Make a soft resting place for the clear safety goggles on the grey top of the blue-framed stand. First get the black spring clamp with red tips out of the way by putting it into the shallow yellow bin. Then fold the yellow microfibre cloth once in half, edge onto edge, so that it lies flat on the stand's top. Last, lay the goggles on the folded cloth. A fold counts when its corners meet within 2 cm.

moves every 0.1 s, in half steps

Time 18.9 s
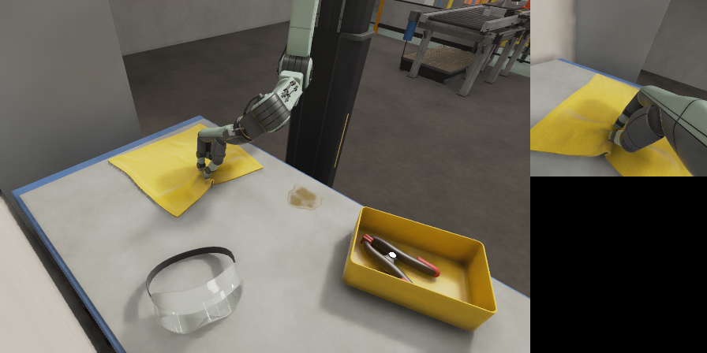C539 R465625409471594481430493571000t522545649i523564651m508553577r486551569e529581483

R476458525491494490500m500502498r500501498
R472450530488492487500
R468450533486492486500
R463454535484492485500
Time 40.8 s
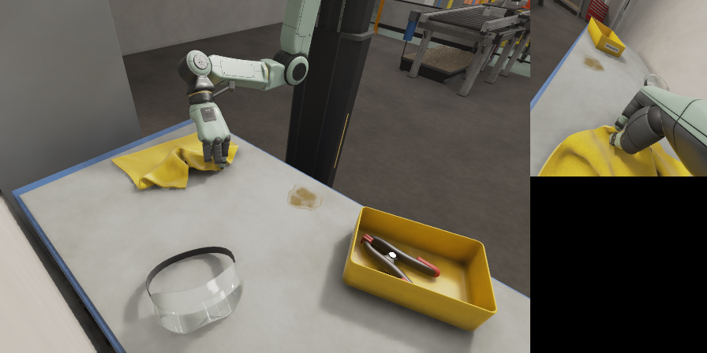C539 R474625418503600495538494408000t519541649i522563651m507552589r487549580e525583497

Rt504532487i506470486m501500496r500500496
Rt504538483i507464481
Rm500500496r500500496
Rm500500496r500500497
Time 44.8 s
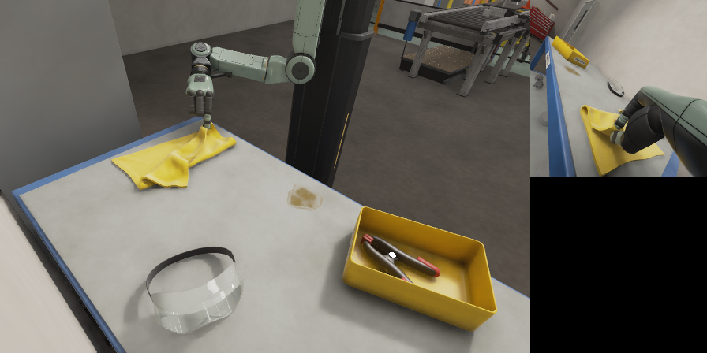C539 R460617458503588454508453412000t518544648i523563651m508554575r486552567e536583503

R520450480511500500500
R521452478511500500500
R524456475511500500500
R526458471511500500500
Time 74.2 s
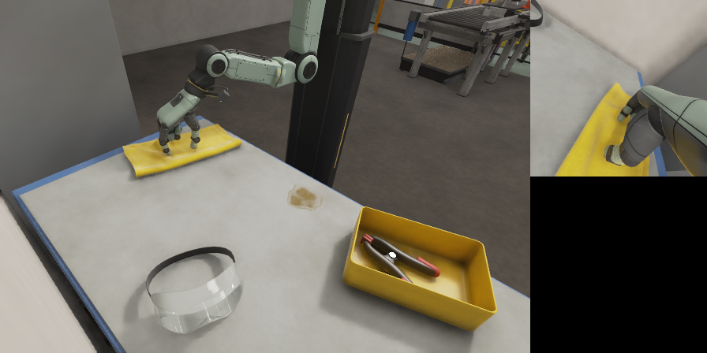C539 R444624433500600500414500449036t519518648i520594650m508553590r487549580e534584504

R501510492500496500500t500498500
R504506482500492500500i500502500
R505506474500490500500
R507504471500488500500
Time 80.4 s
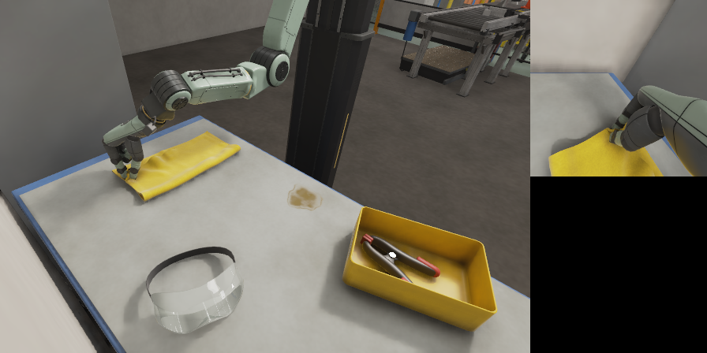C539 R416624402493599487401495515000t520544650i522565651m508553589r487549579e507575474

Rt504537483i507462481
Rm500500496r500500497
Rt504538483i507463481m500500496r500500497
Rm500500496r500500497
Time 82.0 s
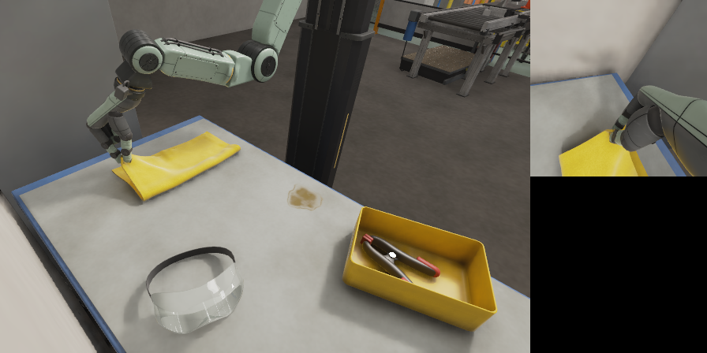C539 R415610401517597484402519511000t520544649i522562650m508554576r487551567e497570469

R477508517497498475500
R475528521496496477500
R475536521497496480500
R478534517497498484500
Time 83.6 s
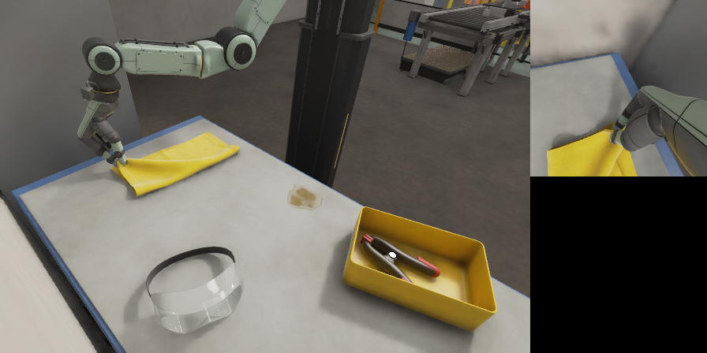C539 R407621410543588481411545506000t519544649i522562650m508554576r487551567e482562470

R499516504499498497500
R499510504
hold
hold
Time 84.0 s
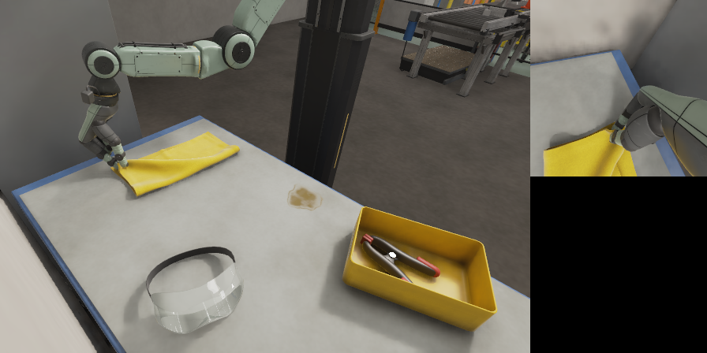C539 R406623411545587482412547505000t519544649i522562650m508554576r487551567e481562470

hold
Rt504535485i506468484m500500501r500500501
Rt502518493i502487494m500499506r500498505
Rt500499498i499507499m500498509r500497510
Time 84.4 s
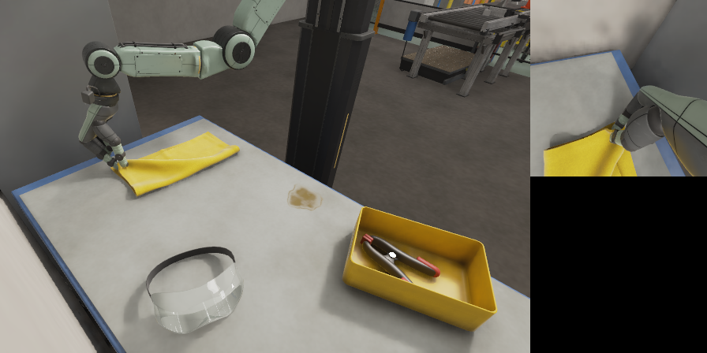C539 R406623411545587482412546505000t519545649i522564651m508553579r487550570e481562470

Rt500491499i497518501m500500508r500499509
Rt500489500i498514499m500500508r500499507
Rt501489501i499511500m500500503r500500504
Rt500497500m500500503
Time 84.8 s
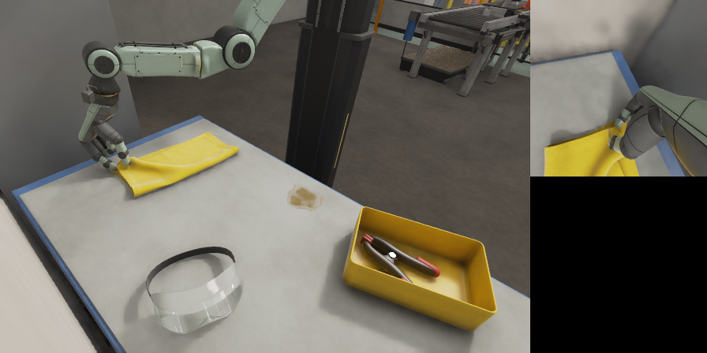C539 R407623411545587481412546505011t519534649i521577649m508553588r487549579e481562470

Ri499505500m500500502
R496494500t500498500i499508500
R489480502t500494500i498512500
R480470503t500492500i498513500
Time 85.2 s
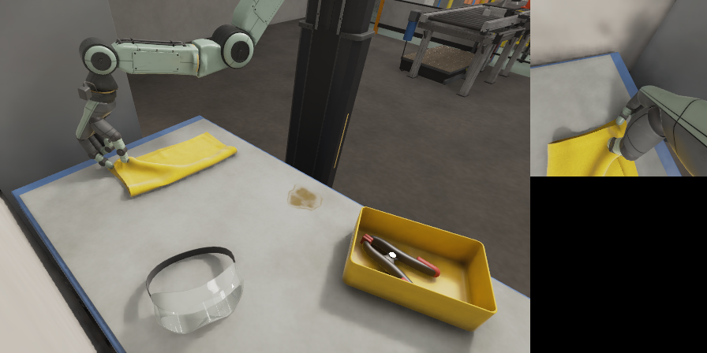C539 R405620411545587481412546505019t519531648i520586649m508553590r487549579e480561470

R475466503i499505500
R471466504i500499500
R466468504i500496500
R462468505
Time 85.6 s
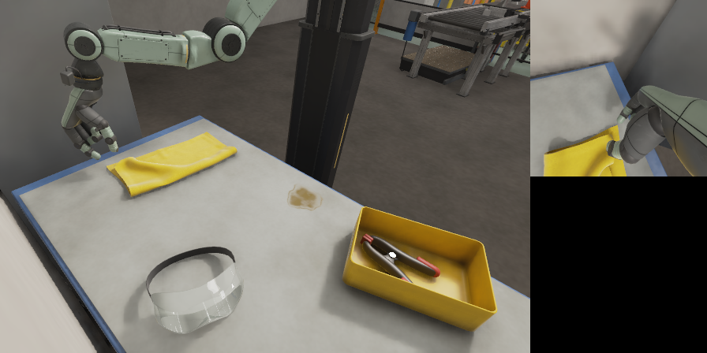C539 R398613412545587481412547505024t519527648i519587649m508553590r487549579e475557469

R461472507
R483480511499492502500t500497500i500502500
R518490520500478506500
R548498531498464512500
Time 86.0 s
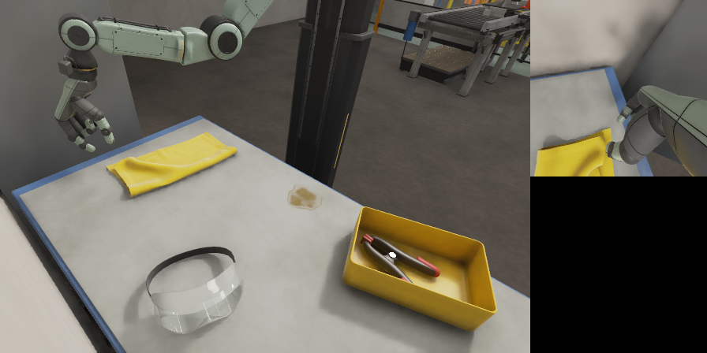C539 R397610416544589486410544495027t519524648i519589649m508553590r487549579e473556470

R563498537497456514500
R570500541497450514500
R575500545497444514500
R579500547497442514500
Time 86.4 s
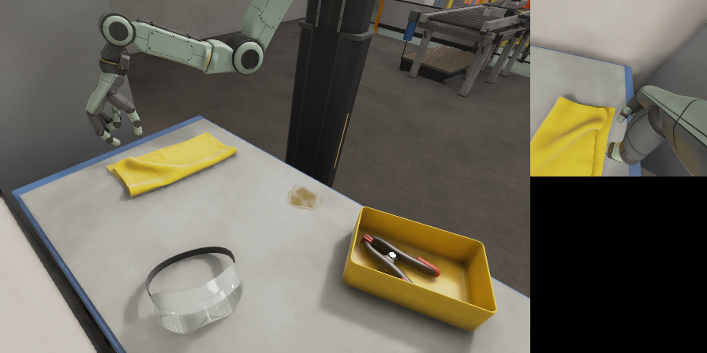C539 R412609426535594500415532459028t519524648i519589649m508553590r487549579e487569479

R580500548497442514500
R580500549495442513500
R580502549491442512500
R580502549488442508500
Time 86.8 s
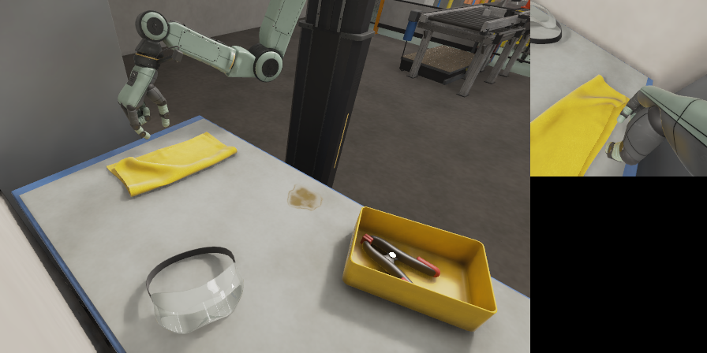C539 R429609437522597508437520425028t519524648i519589649m508553590r487549579e503578490

R579500551487442506500
R577500551485444505500
R573502549485444505500
R568502545487442506500
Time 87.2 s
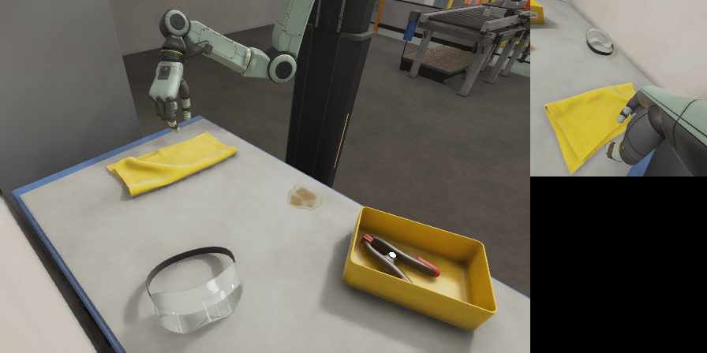C539 R445609448513599505474508404028t519524648i519589649m508553590r487549579e516582498

R558504539487442506500
R546506530488454504500
R539514526493476502500
R531516520
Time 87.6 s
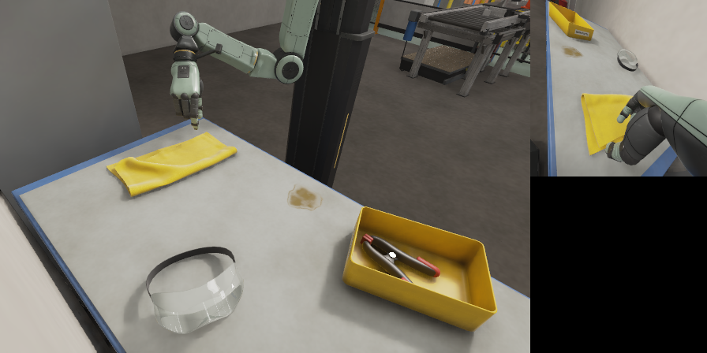C539 R455612454508600500501500400028t519524648i519589649m508553590r487549579e523583501

R517510511
hold
R500500500
hold
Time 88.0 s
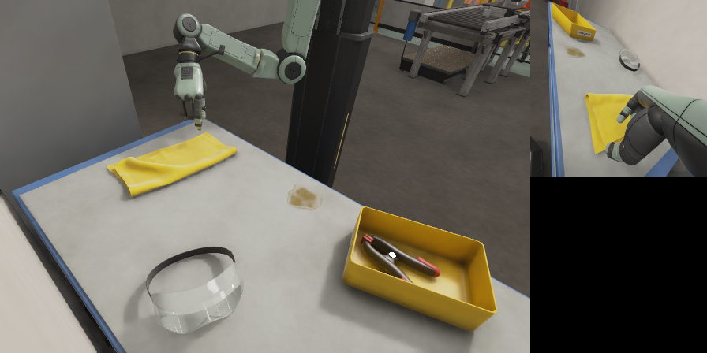C539 R456612455508600500501500400028t519524648i519589649m508553590r487549579e525583502

R500506500t500502500i500499500
R501520498501500498500
R500534496t501509499i501492499m500500497r500500498
R500538496500502500500t500501500i500499500m499500500r500500501
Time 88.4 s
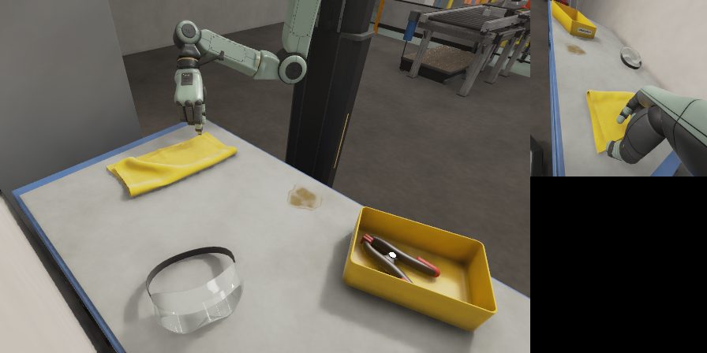C539 R456618455510600501501501400021t520529648i520585649m508553588r487549579e526583502

R501534498t500503500i500497500r500499500
R500528500t500496501i500502501m500500502r500500501
R500522500i500501501
R500518500
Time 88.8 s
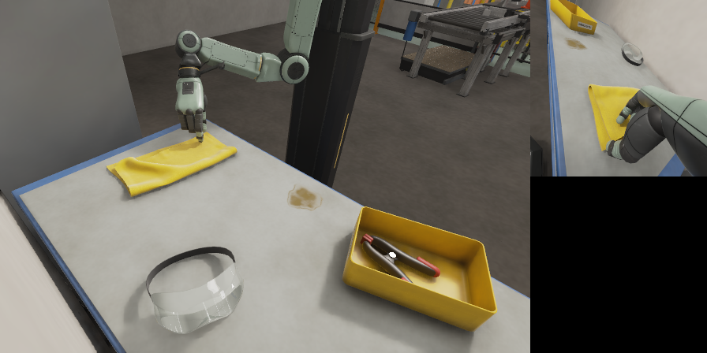C539 R456623455509600501500501400024t520527649i520587650m508552590r487548579e527583502

R500512500
R500506500
Ri499500500
hold
hold
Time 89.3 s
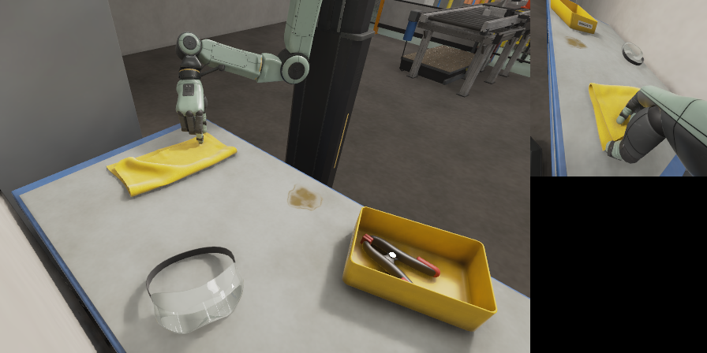C539 R456624455509600500500500400025t520526649i520586650m508553590r487549580e528583502

R500502496t500504500i500497500
R501502492t500507499i501493499m500500499
R499502491500500500500t502520496i503481496m500500497r500500497
R499502491t503531490i505470490m500499496r500500496
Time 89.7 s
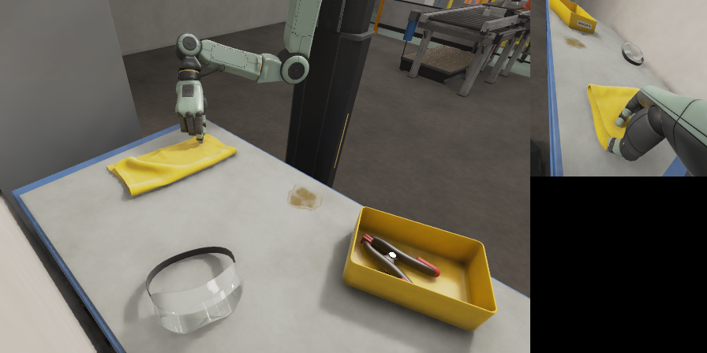C539 R456625453509600500500500400007t521538647i521574648m508553588r487549578e528583502

R502502490498500499500t503532489i505470489m500500496
R502500490t502523491i504479491m500500496r500500497
R500500489498500499500i503483493m500500496r500500497
R499500491497500501500t502517494i503485494m500500496r500500497
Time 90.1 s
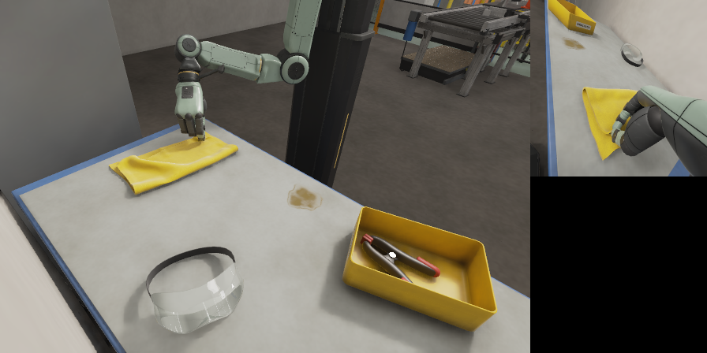C539 R456625451510600499500499400000t521551644i524562645m508552583r487549574e527583502

R498500493497500501500t502518493i502483493m500500496r500501497
R500500494t502520492i502481492m500500496r500501497
Rt502521491i499479490m500500496r500501497
R500500500t503522490i503478489r500501497
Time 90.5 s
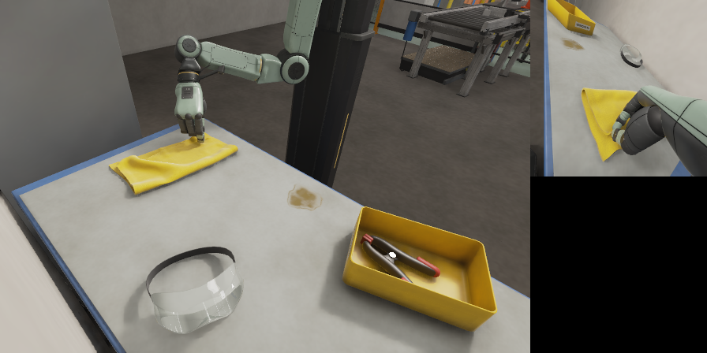C539 R456625450509600498501498400000t520551645i524563647m508552578r487550570e527583502

Rt504523490i504477489m500501498r500501497
Rr500501498
Rm500502499r500501499
Rt504524489i505476488m500501499
Rt504525489
hold
R500498500
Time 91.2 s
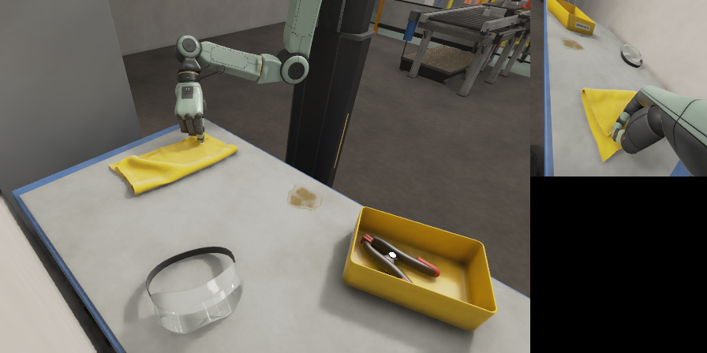C539 R456625450509600498500498400000t519551646i523563647m508554576r487551568e527583502

R503488499i505475488
R507476498
R509472499498500499500t505525488
R511472500t505526488i505474487
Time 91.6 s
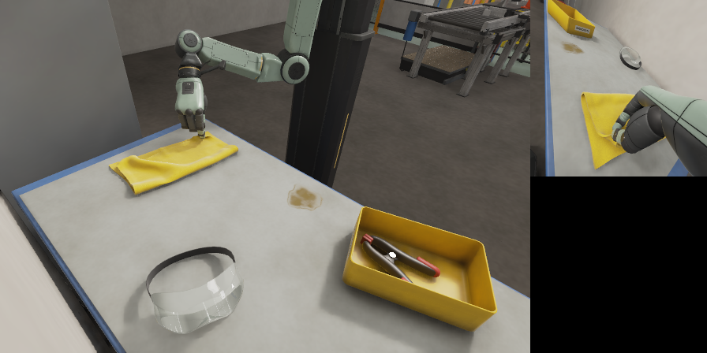C539 R457620450509600497500497400000t519550646i523562648m508554576r487551568e528583502

R514472503498502499500t501494503i499507503m500499503r500499502
R496510500500500500500t500497503i499504503m499498514r500497512
Rt500500502i499501502
Rt500503501i500496500
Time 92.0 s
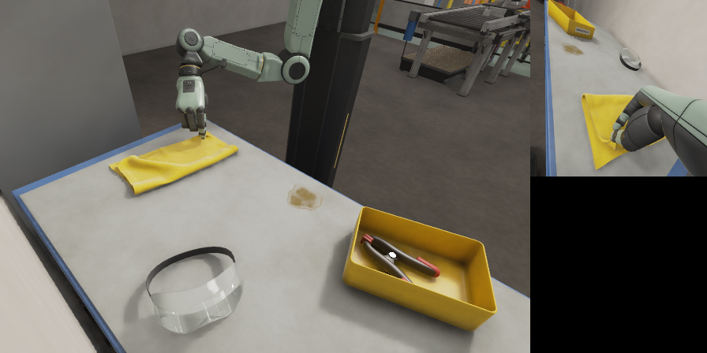C539 R457620450509600497500497400000t519547648i522567651m508552584r487549574e528583502

Rt501505500i501494499m500501503
Rt501505500i501494499
R502494501t501497500i500502500
R500484500t500493499i499506499
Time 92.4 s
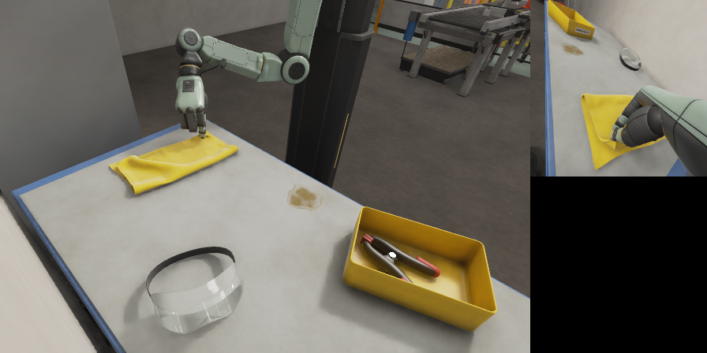C539 R457620450509600497501497400000t519548650i522563651m508552590r487548580e528583502

R498480499t500499499i499502500
R498484499502500501500t500498499i499504499
R500490500t500496500i499505500
R500492500504500501500t500492500i499509500
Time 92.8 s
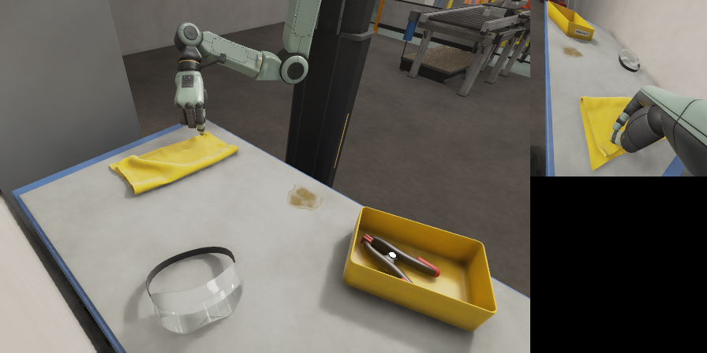C539 R457616450509600498501498400000t519544649i522568650m508553590r487548580e527583502

R498494499t500489500i499511500
R498498499503500499500t500488500i498512500
R500500500t500488500i498512500
R500500500500500500500t500491500i499509500
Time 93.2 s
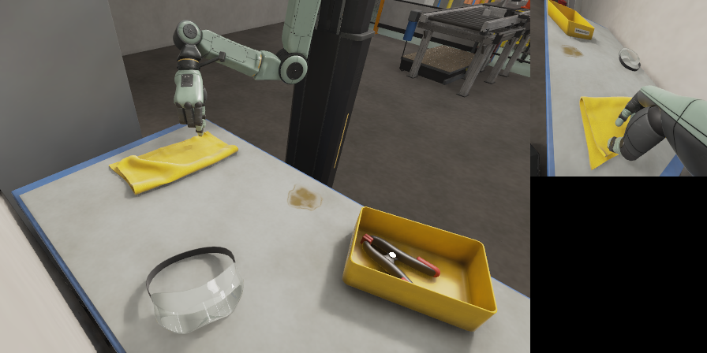C539 R457615450509600500500500400017t519531649i520581650m508553590r487548580e526583501

hold
hold
hold
R500502506t500499500i499501500
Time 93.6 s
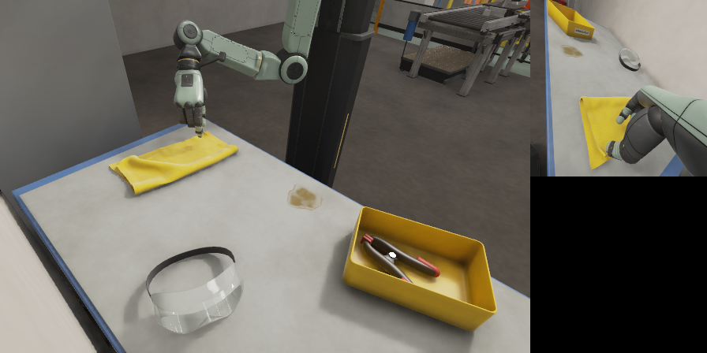C539 R457615450509600500500500400025t519526649i520586650m508553590r487548580e526583501

R500506511t500496500i499505500
R499508513t501493500i500507500
R497508514
R498508512t500496500
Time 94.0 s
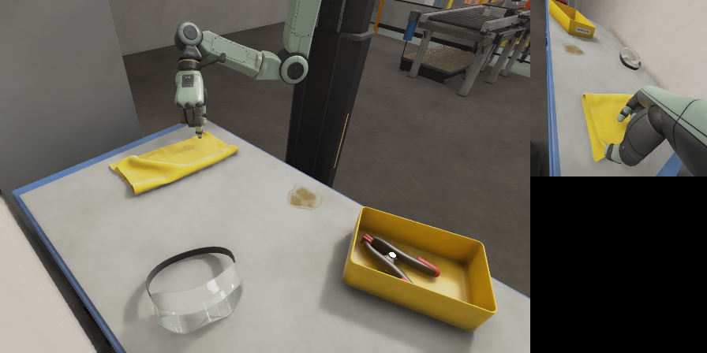C539 R456617453509600500500500400034t520520649i520593650m508553590r487548580e527583502

R500510511
R499516508
R500522506
R501522503
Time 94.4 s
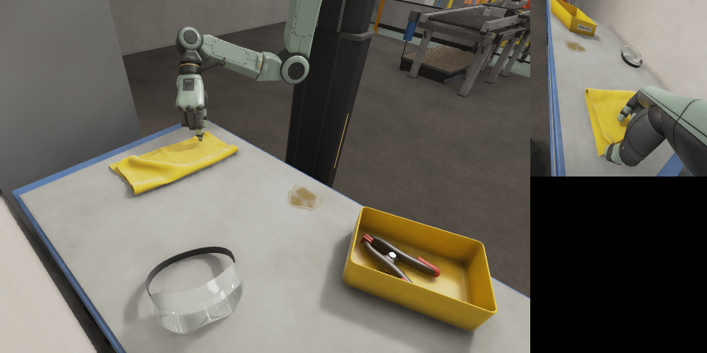C539 R456621454509600500500500400035t519519649i520593650m508553590r487548580e528583502

R500520500
R500518500
R500514500
R500508500
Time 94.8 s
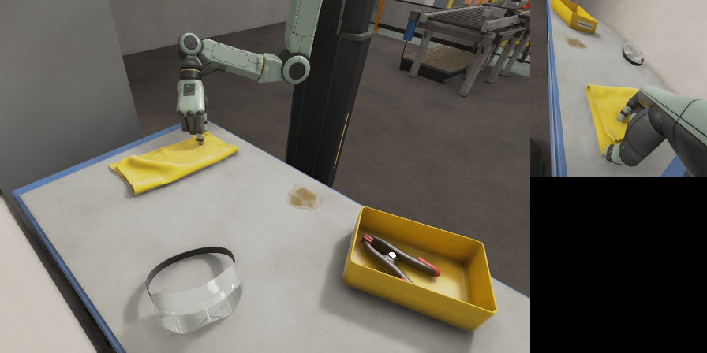C539 R456624454509600500500500400035t519519649i520593650m508553590r487548580e529583502

hold
hold
R500502496500496500500t500505500i499496500
R497502490500492500500i500496500
R497502490t501511499i501491499m500500497r500500497
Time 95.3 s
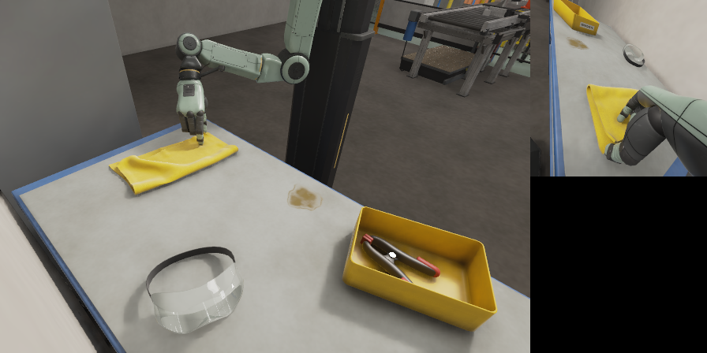C539 R456625453509600500503499400030t519522649i520590650m508553590r487548580e527583502

R499502491t501516497i502485497m500499496r500500496
R501502492t501516497i502485497
R501500492t500512498i501488498m500500496r500500496
R501500492t500508499i500492499m500500496
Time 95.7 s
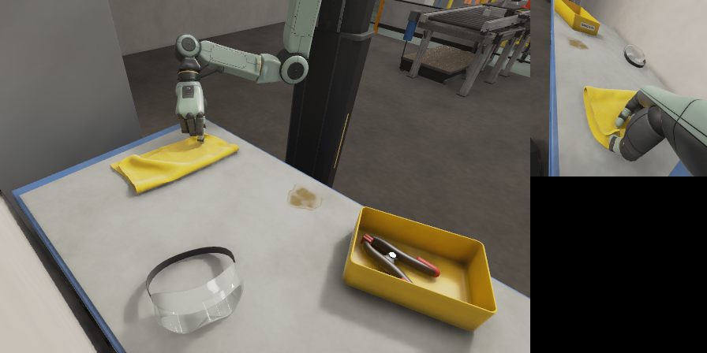C539 R456625452509600500504499400006t520538646i522575647m508552585r487548575e527583502

R499500491498498499500t500506499i500494499m500500496r500500497
R499500491t500506499i500494499m500500496r500501497
R501500492498500499500t501506499i501494499m500500496r500501497
R501500492m500500496r500501497
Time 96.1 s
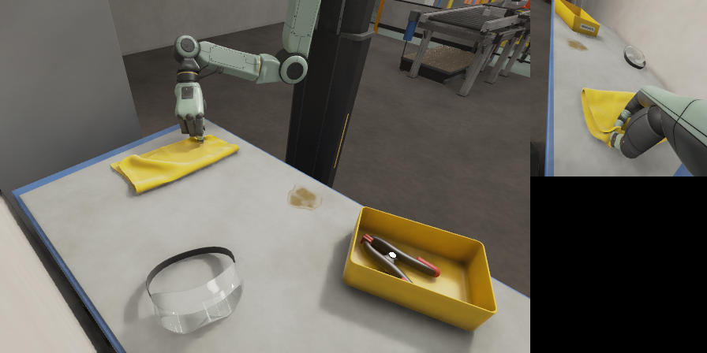C539 R456625450509600499505498400000t520544645i522569647m508552580r487549571e526583502

R501500492497502501500t501505499i501495499m500501497r500501497
R500500494t500505499
R500500496498500499500t500505499i500495499m500502499r500501498
Rt500506499m500502499r500502499
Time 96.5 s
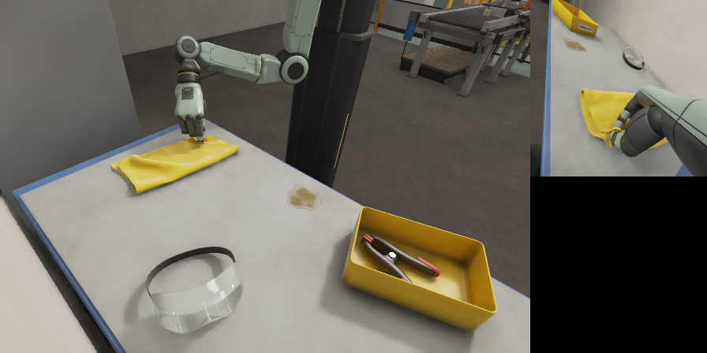C539 R456625448509600497504497400000t521546646i522568647m508553577r487550568e526583502

Ri501494499m500501499
R501500498t500507498
Ri501493498
Rt500508498i501493498
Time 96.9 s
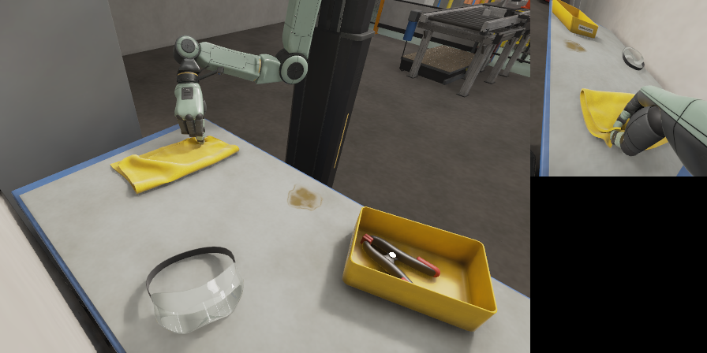C539 R456624448509600497504497400000t521546646i522567648m508554576r487552568e526583501

hold
Ri501492498
Rt500509497
Ri501491497
hold
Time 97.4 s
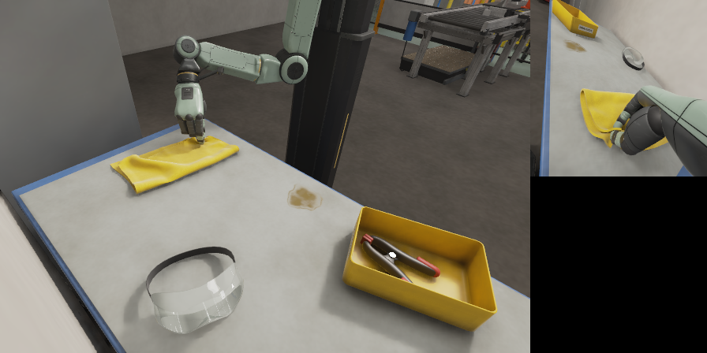C539 R456624448509600497504497400000t520546647i522567648m508554576r487552568e526583501

hold
hold
R500500500
R504490501
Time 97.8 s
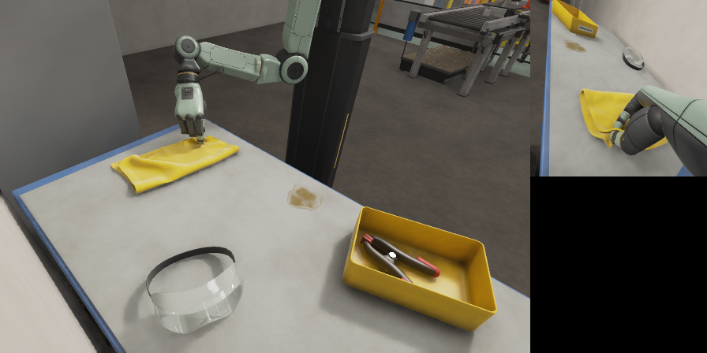C539 R456624448509600497504497400000t520546647i522567648m508554576r487552568e526583501

R506480502
R507476503
R511474506t501510497
R514476508497500501500
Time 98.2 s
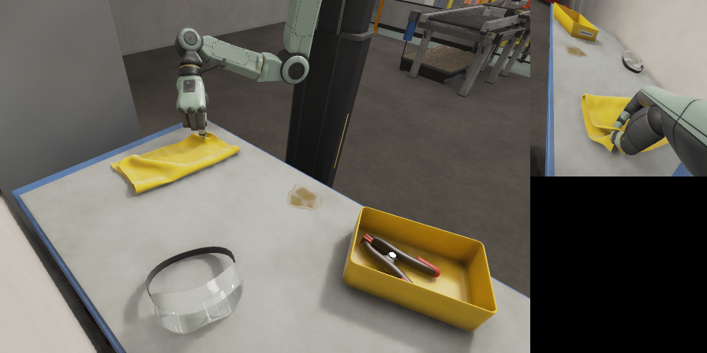C539 R458619449509600497504496400000t520546647i522567648m508554576r487552568e527583502

R516478508496500500500
R517480511496500499500
R515480512496500499500
R515482510496500499500i502491497
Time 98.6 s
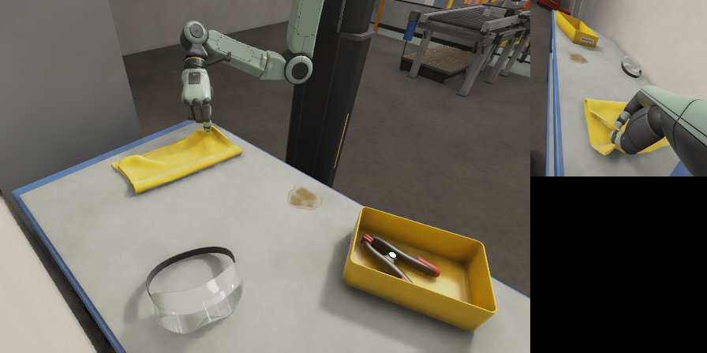C539 R462614451509599493504493400000t520546647i522567648m508554576r487552568e531583503

R515484510496500499500
R511490506
Ri501490497
hold
